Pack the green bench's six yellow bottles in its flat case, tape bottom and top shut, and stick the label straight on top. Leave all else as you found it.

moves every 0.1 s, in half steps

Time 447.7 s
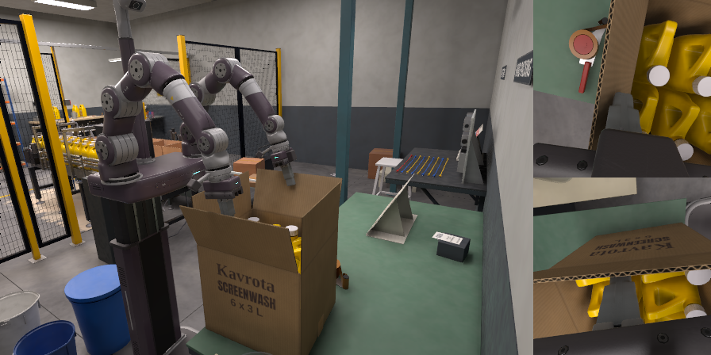C517 R472595445515599492414517549000e419490476 L521595530526595485452499412000e463488561

R509426520 L485424481501508497500
R519402542500500500500 L472398463501514497500
R527404547 L465402458502516499500
R555438524498500492500 L445438451501518502500
R586476497494498485500 L423476445501524502500
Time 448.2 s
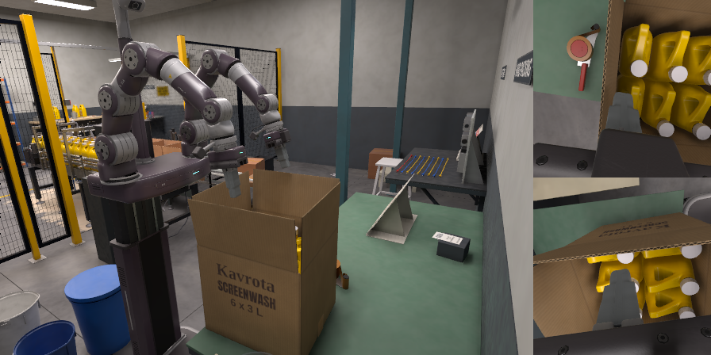C517 R479575453518598491415520548000e415483483 L513575521525595483443500418000e452480563

R603496483495498482500 L410498443500526500500
R606498484494498481500 L403500447500528500500
R603496490493498479500 L398498454498528501500
R600494494493498479500 L393498464499528503500
R602492498494498478500 L391498470499530503500
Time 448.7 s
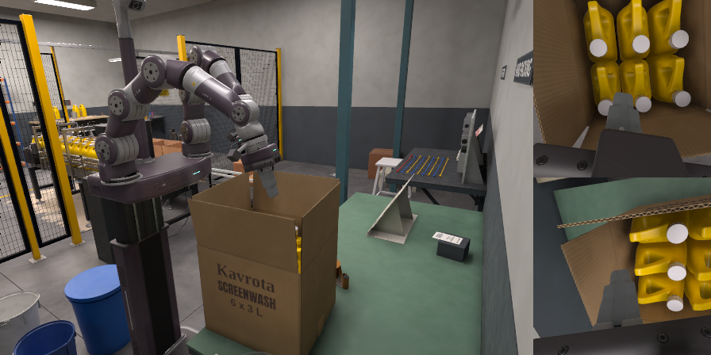C517 R506574448533594486418535545000e428493481 L489575509521595478425501434000e440477563

R605494498494498478500 L392498476499530503500
R605494498494498478500 L391498481499530503500
R604496501494496478500 L390500488499532503500
R600500503494498478500 L388500497499534503500
R595508506495498480500 L389502503499532503500
